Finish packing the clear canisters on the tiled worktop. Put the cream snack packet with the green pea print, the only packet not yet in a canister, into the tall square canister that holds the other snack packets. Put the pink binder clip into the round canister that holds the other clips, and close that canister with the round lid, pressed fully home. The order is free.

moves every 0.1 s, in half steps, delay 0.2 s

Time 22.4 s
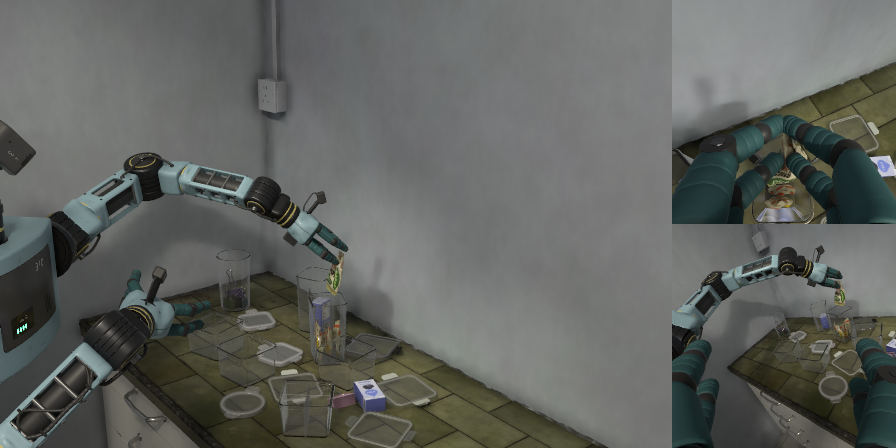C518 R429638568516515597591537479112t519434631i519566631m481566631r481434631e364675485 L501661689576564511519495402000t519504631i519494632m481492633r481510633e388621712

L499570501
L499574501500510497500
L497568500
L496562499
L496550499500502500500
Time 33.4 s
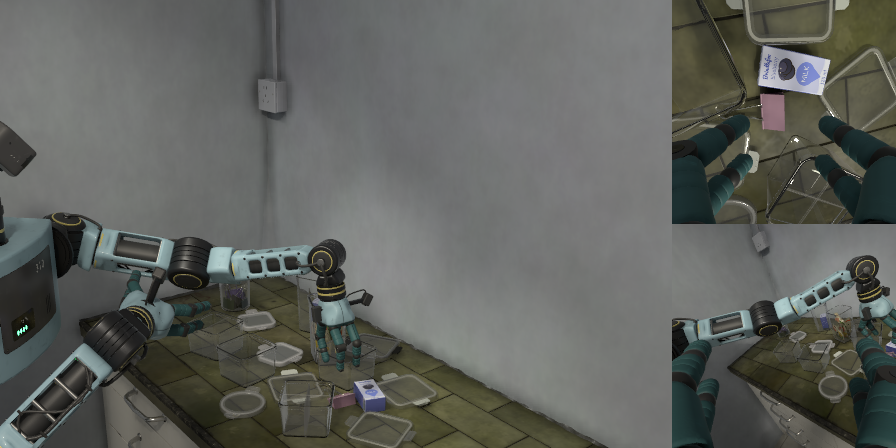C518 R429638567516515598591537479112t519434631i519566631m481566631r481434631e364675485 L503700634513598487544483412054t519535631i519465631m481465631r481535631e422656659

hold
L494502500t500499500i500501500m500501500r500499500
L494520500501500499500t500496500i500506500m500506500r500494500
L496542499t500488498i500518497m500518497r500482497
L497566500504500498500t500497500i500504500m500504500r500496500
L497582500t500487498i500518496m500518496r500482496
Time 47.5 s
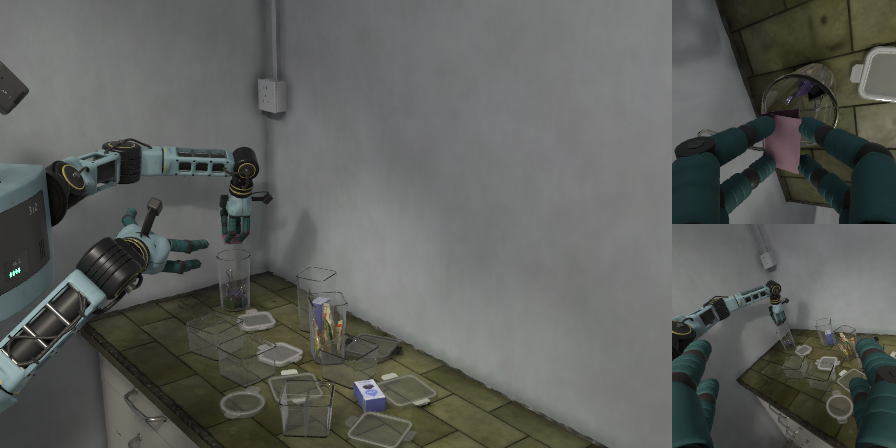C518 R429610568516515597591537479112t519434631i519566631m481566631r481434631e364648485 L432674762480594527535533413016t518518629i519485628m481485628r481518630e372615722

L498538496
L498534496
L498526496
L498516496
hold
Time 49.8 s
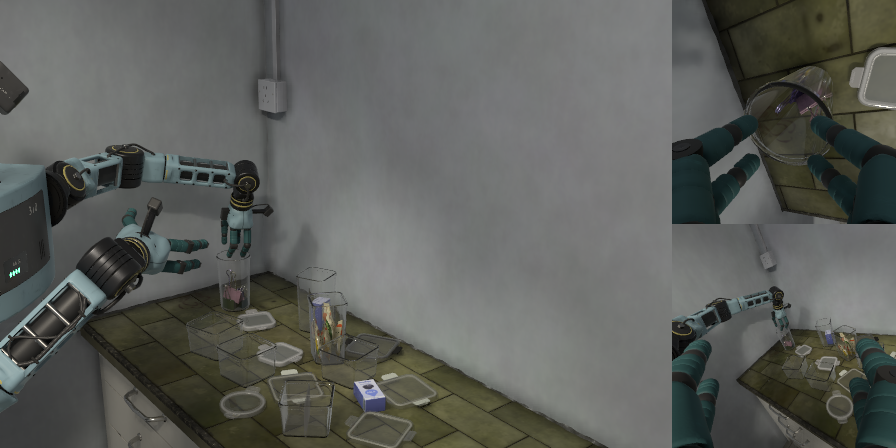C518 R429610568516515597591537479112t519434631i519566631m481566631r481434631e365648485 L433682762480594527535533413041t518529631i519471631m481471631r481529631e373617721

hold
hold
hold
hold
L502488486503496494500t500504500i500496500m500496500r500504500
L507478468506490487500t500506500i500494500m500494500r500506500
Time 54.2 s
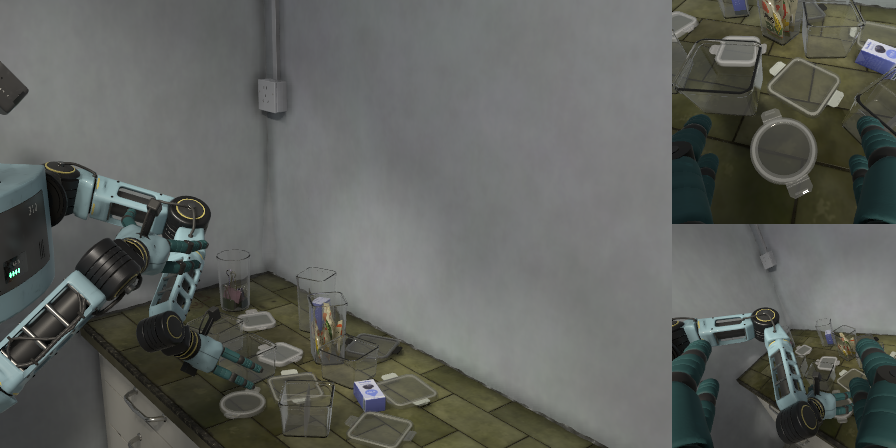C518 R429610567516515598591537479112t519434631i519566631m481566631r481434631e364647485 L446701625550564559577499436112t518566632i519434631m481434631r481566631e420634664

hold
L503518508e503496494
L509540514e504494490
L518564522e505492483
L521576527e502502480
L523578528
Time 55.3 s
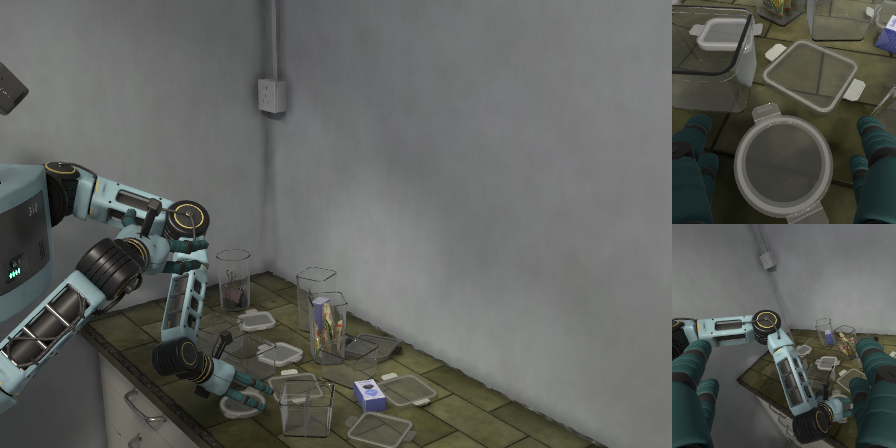C518 R429610567516515597591537479112t519434631i519566631m481566631r481434631e365648485 L451717631550563559577499437112t518566632i519434631m481434631r481566631e419637660

hold
hold
hold
Lt500488500i500512500m500512500r500488500
hold
Lt500490499i500511499r500489499
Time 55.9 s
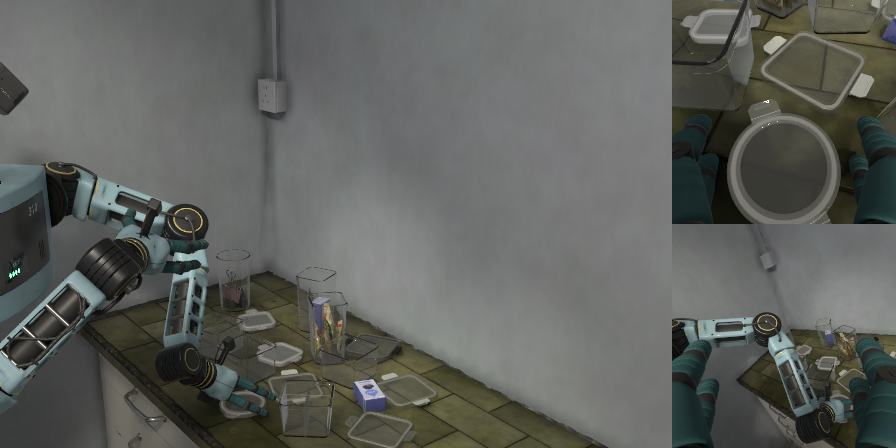C518 R429610567516515598591537479112t519434631i519566631m481566631r481434631e364648485 L452721632550564559577499436112t518566632i519434631m481434631r481566631e419638660

Lt500499500i500503501m500503501r500497501
Lt500489501i500520502m500520502r500479502
Lt500475501i500540499m500542499r500458499
Lt500464498i500555490m500558490r500442490
hold
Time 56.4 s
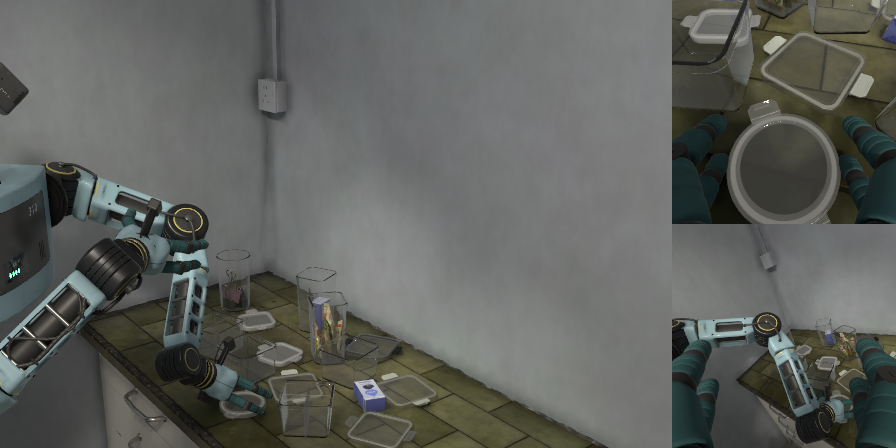C518 R429610567516515598591537479112t519434631i519566631m481566631r481434631e364648485 L452721632550564559577499436089t518553632i519448633m481445632r481555632e419638660

Lt500519499i500471499m500503499r500497499
Lt500529500m500504498
Lr500496498
Lm500506499
Lm500507500r500493500
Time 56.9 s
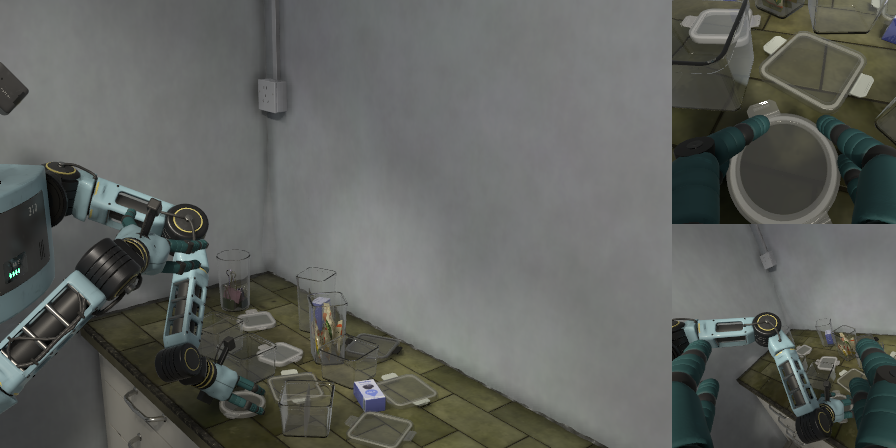C518 R429610567516515598591537479112t519434631i519566631m481566631r481434631e364648485 L452721632550564559577499436056t518542633i519470633m481445631r481555631e419638660

Lm500508501r500492501
Lm500509501
L499492499r500491501
L500480494m500510502r500490502
L501460487r500489502
L501440484m500511502r500488502
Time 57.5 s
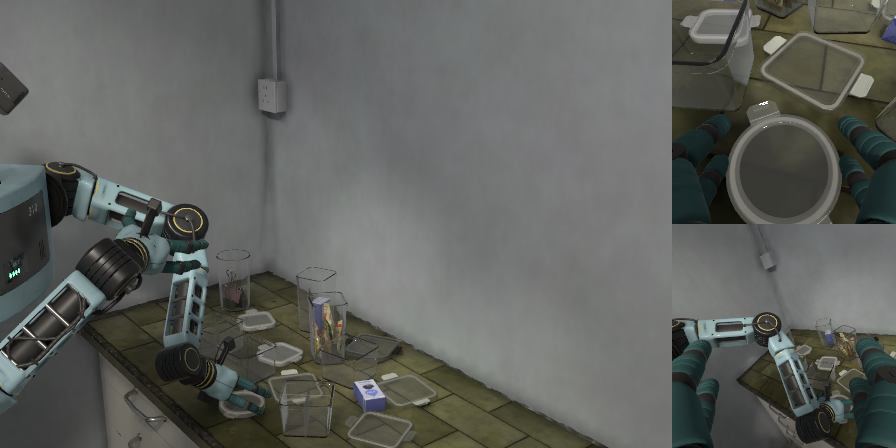C518 R429610567516515598591537479112t519434631i519566631m481566631r481434631e364648485 L452720632550564559577499436085t518551631i519450631m481445630r481555630e419638660

L502420483m500512502r500488502
L501404484m500513502r500487502
L502402489
L501410490m500514502r500486502
L503432494m500515502r500485502
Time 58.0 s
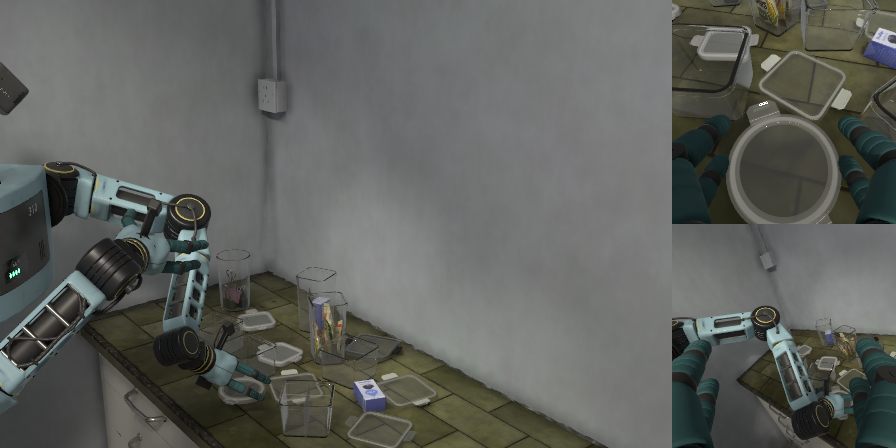C518 R429610567516515598591537479112t519434631i519566631m481566631r481434631e364648485 L453709629550564559577498436085t518551631i519450631m481446630r481555630e421632662

L501458496
Lm500516502r500484502
Lr500483502
L499496501m500517502
Lm500518501r500482501
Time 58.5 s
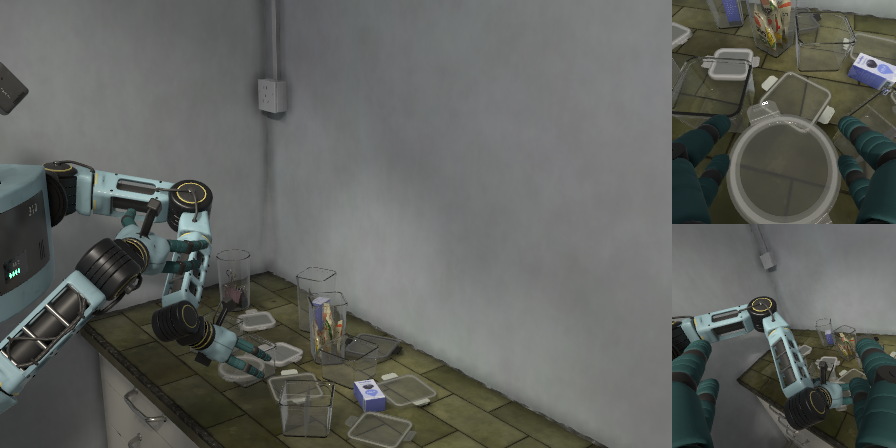C518 R429610567516515598591537479112t519434631i519566631m481566631r481434631e364648485 L453697627550564559577498436085t518551631i519450631m481446631r481554631e422626664

Lr500481501
L496496507m500519501
L493492529500498500500m500520501r500480501
L490484556500496500500
L486476587500492500500m500521501r500479501
L482470613500490500500
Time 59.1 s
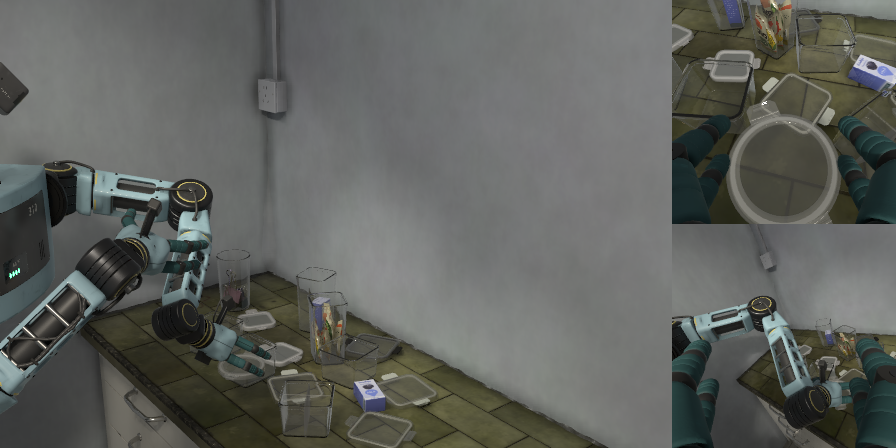C518 R429610567516515598591537479112t519434631i519566631m481566631r481434631e364648485 L453696628550564559577499436085t518551631i519450631m481446631r481554631e422625665

L480468633500486500500m500522501r500478501
L478468644500484500500r500477501
L477468649500484500500m500523501
L476468650501484501500m500524501r500476501
L474468652501484501500m500524500r500476500e417466616
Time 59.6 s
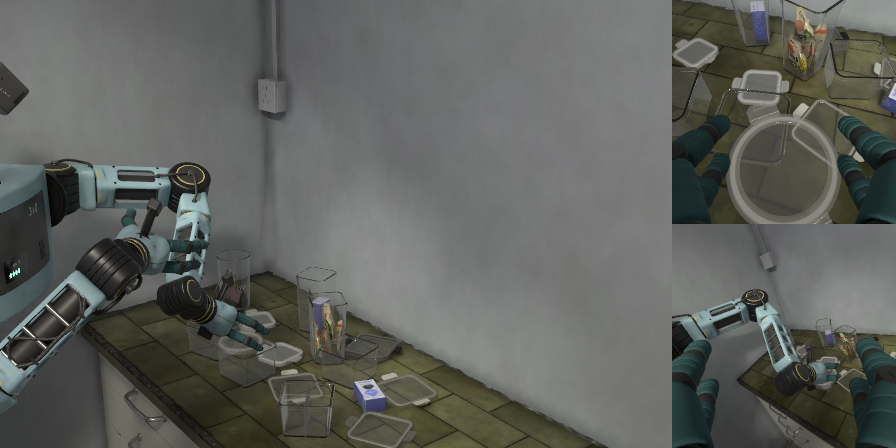C518 R429610568516515598591537479112t519434631i519566631m481566631r481434631e364648485 L450691649546564562581498441085t518551631i519450631m481446631r481554631e417619683

L474468652501482501500m500525500r500475500
L474470652501482501500
L474470652501482501500m500526500r500474500
L476472650500484500500
L476472650501484499500m500527500r500473500
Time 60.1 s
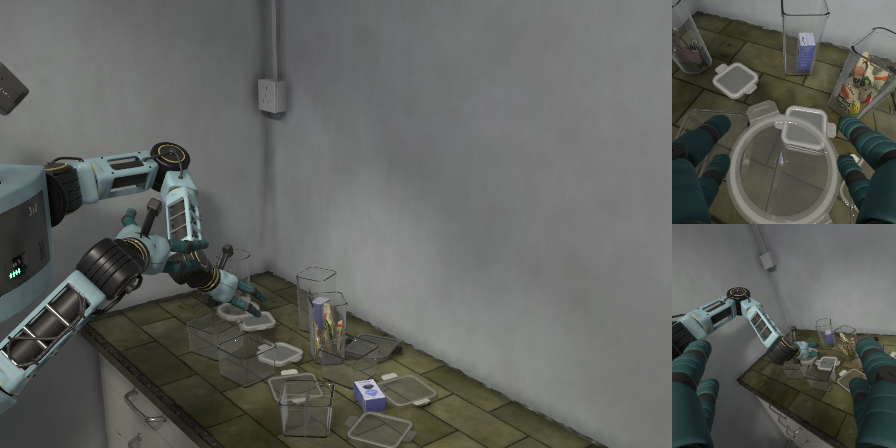C518 R429610568516515598591537479112t519434631i519566631m481566631r481434631e365648485 L446685678539564566587499450085t518551631i519450631m481446631r481554631e400614707

L474474649501484499500
L474472652503484500500m500528500r500472500
L476472653503484500500e381518531
L476474656503484500500m500529500r500471500e392512519
L473476656503484500500r500470499
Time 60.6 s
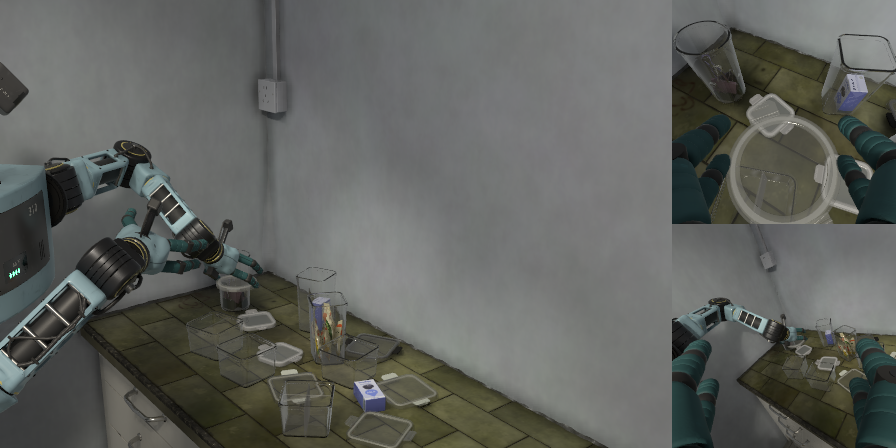C518 R428610568516515598591537479112t519434631i519566631m481566631r481434631e365648485 L442680708532565569591499460085t518551631i519449631m481446631r481554631e373616721

L472478657504484498500m500530499
L472480657504484498500r500469499
L473482656501484499500m500531499
L477488649501486499500e462506498
L479494637501488499500m500532499r500468499e477506498
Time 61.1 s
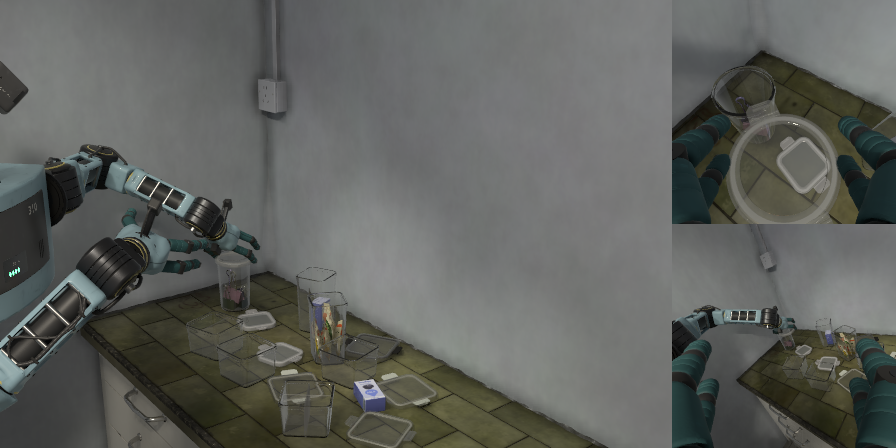C518 R429610568516515598591537479112t519434631i519566631m481566631r481434631e364647485 L437676738524564573595499470085t518551631i519449631m481446631r481554631e354618724

L482502616503490500500e490504499
L485504591m500533499r500467499e500502500
L490504556501496499500
L494500527m500534498r500466498
hold
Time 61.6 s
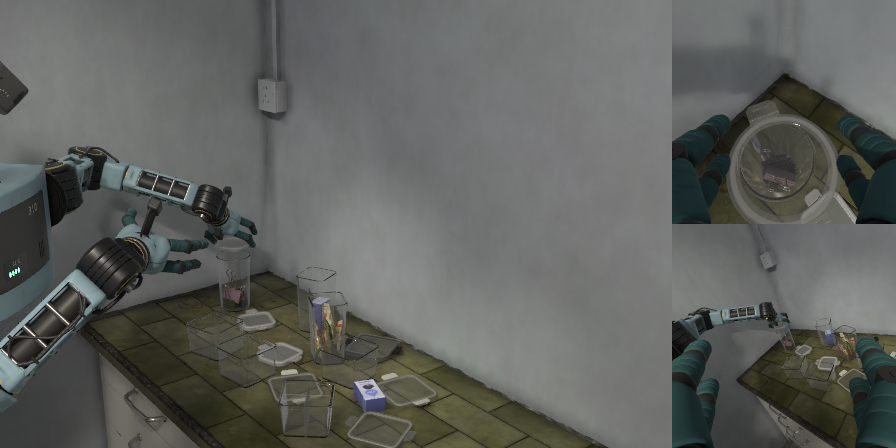C518 R429610568516516597591537479112t519434631i519566631m481566631r481434631e365648485 L434675763518564575597499477085t518551631i519449631m481446631r481554631e349619723

L497496503m500535498r500465498
hold
Lm500536498r500464498
hold
Lm500537498r500463498
L498498496r500463497
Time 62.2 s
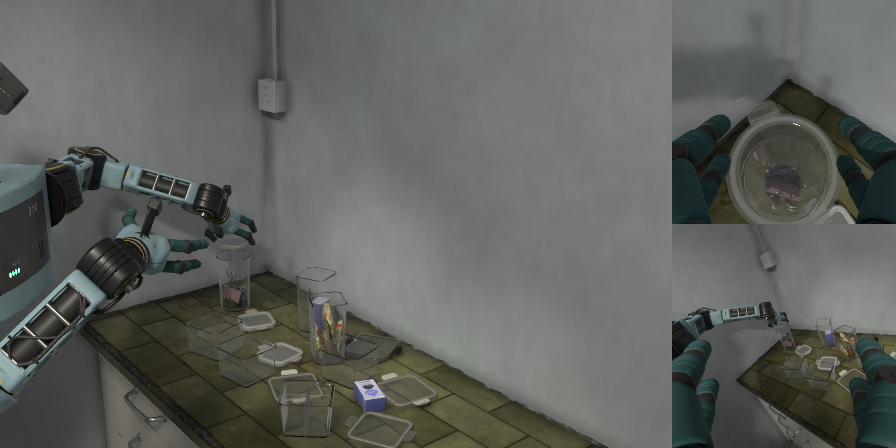C518 R429610568516515597591537479112t519434631i519566631m481566631r481434631e365648485 L433675767518564575598499478085t518551631i519449631m481446631r481554631e349619723

L498496493m500538497r500462497
hold
Lm500539497
Lr500461497
hold
Lm500540497r500460497
hold
L497504497
L497512495m500541496
L495520493r500459496
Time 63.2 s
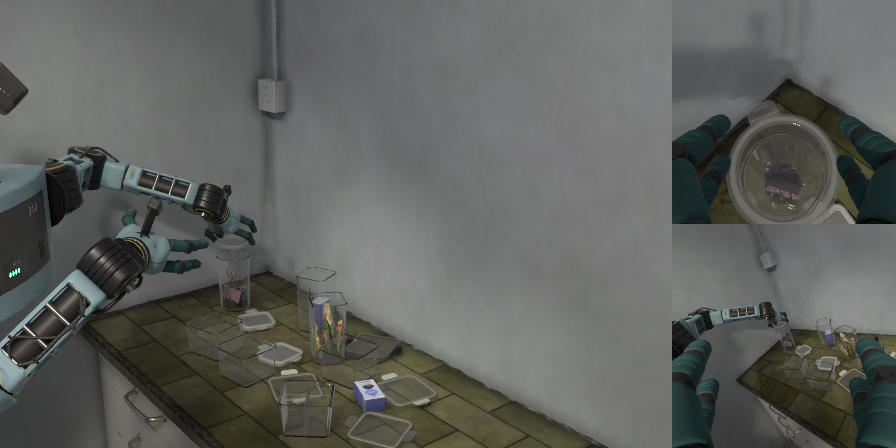C518 R429610568516515597591537479112t519434631i519566631m481566631r481434631e365648485 L433675767518564575598499478085t518551631i519449631m481446631r481553631e349619723

L495524493m500542496
L497526495
L497522495r500458496
L497516497
L497508497m500543496
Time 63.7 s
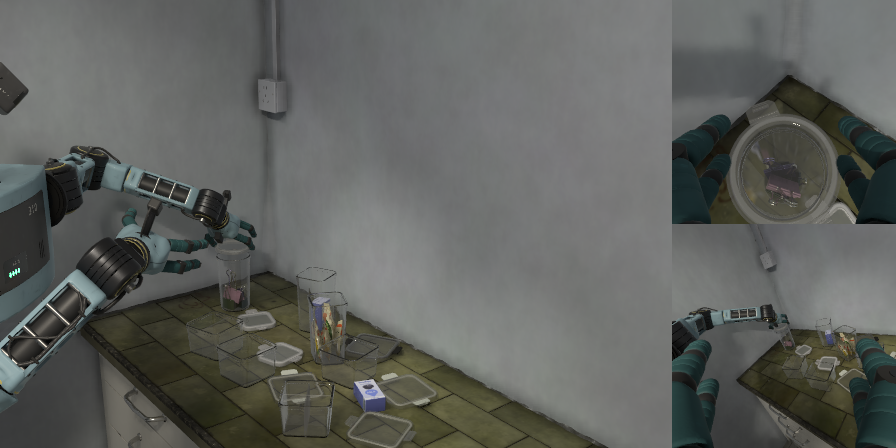C518 R429610568516515597591537479112t519434631i519566631m481566631r481434631e365648485 L433679766518564575598499478085t518551631i519449631m481447631r481553631e350618724

Lr500457496
hold
Lm500544496
hold
Lr500456496
L499502499m500545496
L499506499
L499512499r500455496
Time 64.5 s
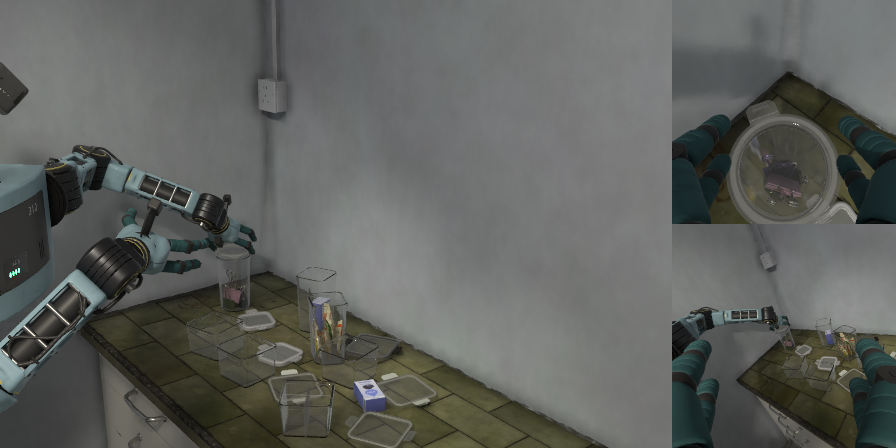C518 R429610568516515597591537479112t519434631i519566631m481566631r481434631e365648485 L433681766518564575598499478085t518551631i519449631m481447631r481554631e351618724

L499516499m500545495
L499518499r500455495
L499520499r500455495
L497526500
L499530501
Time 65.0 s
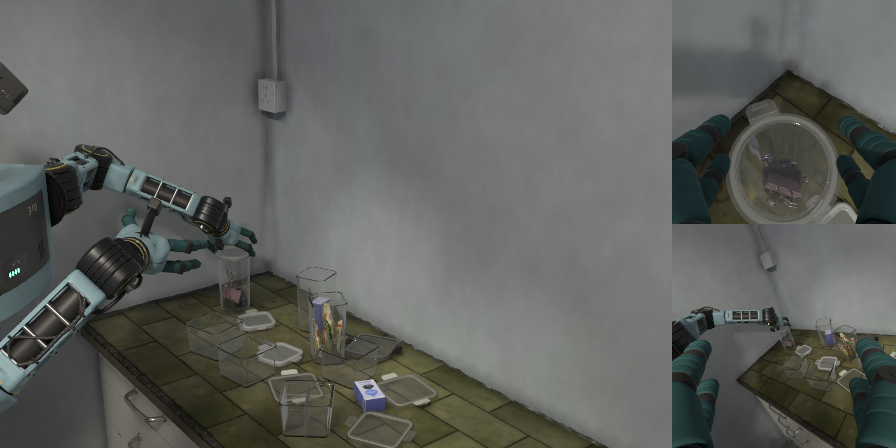C518 R428610568516515597591537479112t519434631i519566631m481566631r481434631e365648485 L433683766518564575598499478085t518551631i519449631m481447631r481553631e352618724

L497530503
hold
hold
hold
hold
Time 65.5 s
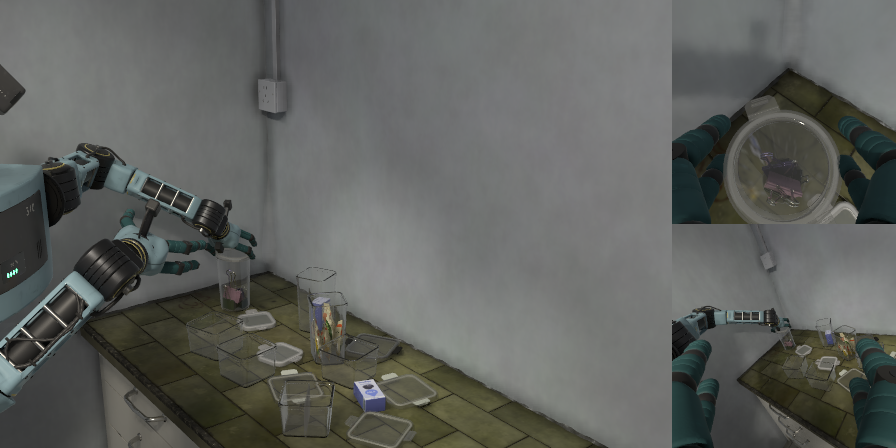C518 R428610567516515598591536479112t519434631i519566631m481566631r481434631e365648485 L433685765517563575598500478085t518551631i519449631m481447631r481553631e354618724

L499512504
hold
hold
hold
L497504503
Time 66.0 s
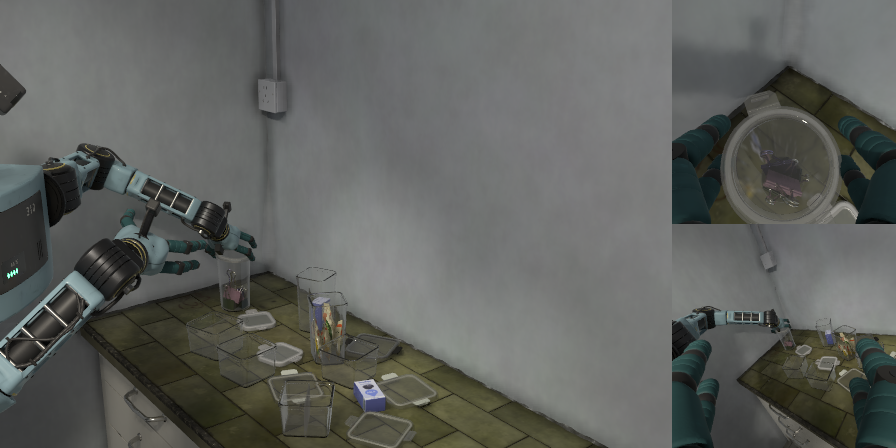C518 R428610567516515598591536479112t519434631i519566631m481566631r481434631e365648485 L433686765518564575598498478085t518551631i519449631m481448631r481553631e354618724

L499498501t500506500i500493500m500539499r500461499
L499498501t500515500i500484500m500529506r500470506
Lm500526507r500474507
Lm500522507r500476507
Lm500520505r500478506
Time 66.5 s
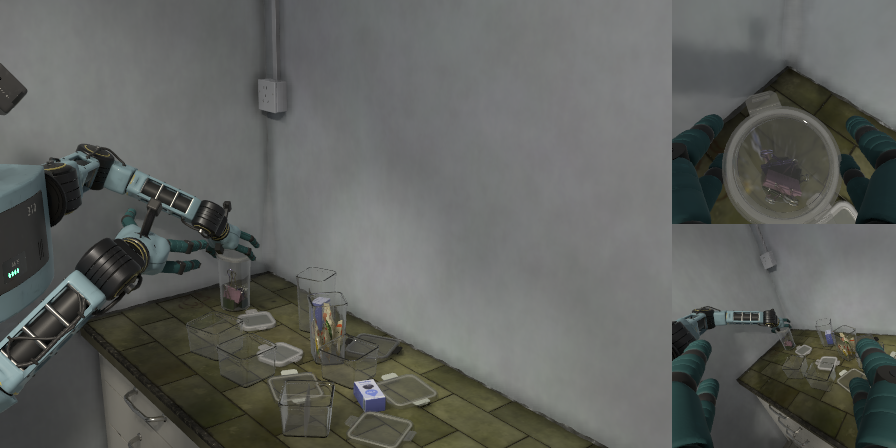C518 R429610568516515597591537479112t519434631i519566631m481566631r481434631e365648485 L433686765518564575598498478105t518561632i519440632m481447633r481554633e353618724

Lm500518504r500480504
Lm500516503r500482504
Lm500513502r500483503
Lm500511501r500485502
Lm500508501r500487502
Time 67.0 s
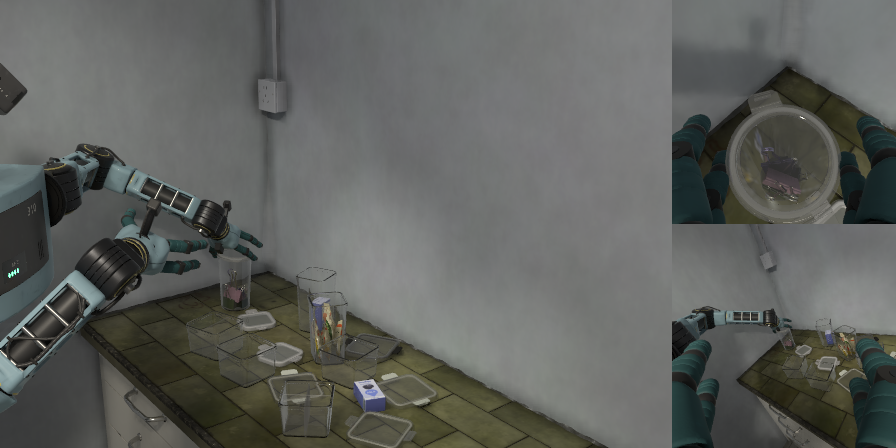C518 R428610567516515598591537479112t519434631i519566631m481566631r481434631e365648485 L433685765518564575598498478112t518566631i519433631m481446636r481557636e353618724

Lm500506500r500489501
Lm500504500r500492501
Lm500502500r500494500
Lm500500499r500496500
Lm500499499r500499500
Lm500498499r500501499
Lm500496499r500504499
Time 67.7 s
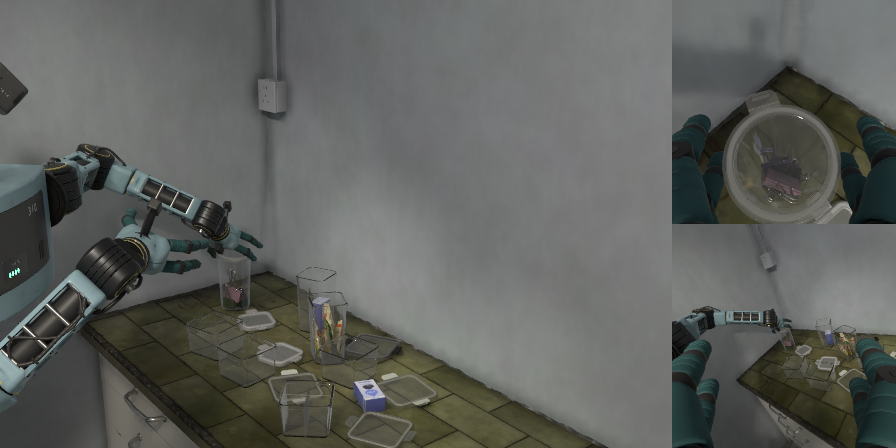C518 R429610568516515597591537479112t519434631i519566631m481566631r481434631e365648485 L433686766518564575598498478112t518566631i519433631m481443634r481555634e353618724

Lm500495498r500505498
Lm500495498r500508498
Lm500495498r500508498
Lm500496499r500506498
hold
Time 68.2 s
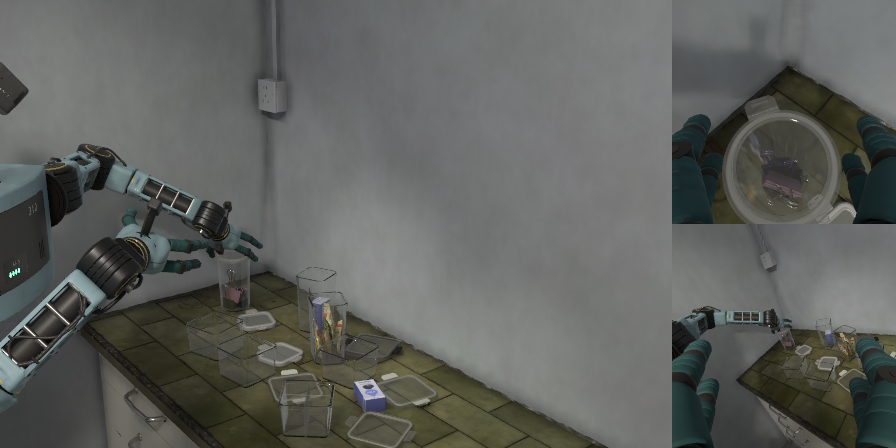C518 R429610568516515597591537479112t519434631i519566631m481566631r481434631e365648485 L433686766518564575598499478112t518566631i519433631m481437632r481561633e353618724

hold
L496492499
L496488499
hold
hold
hold
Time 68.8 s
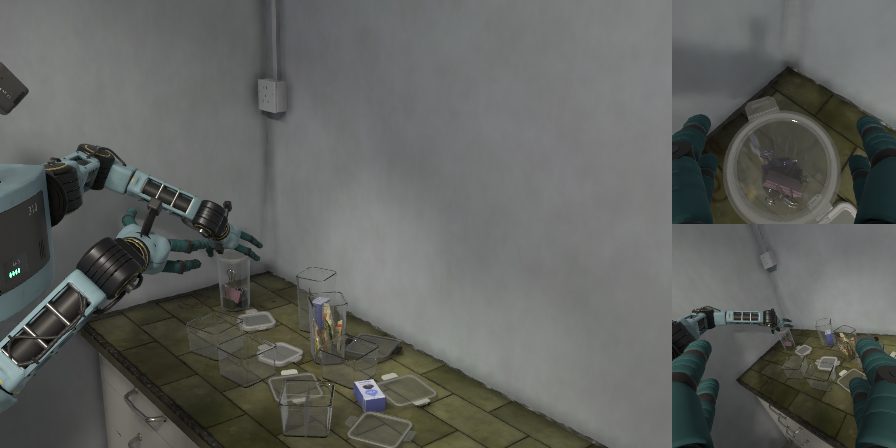C518 R429610568516515597591537479112t519434631i519566631m481566631r481434631e365648485 L433686766518564575598499478112t518566631i519433631m481434631r481566631e353618724

hold
Lt500488500i500512500m500512500r500488500
hold
Lt500489500i500511500m500511500r500489500
Lt500499500i500502500m500502500r500498500
Lt500494501i500511502m500512502r500488502
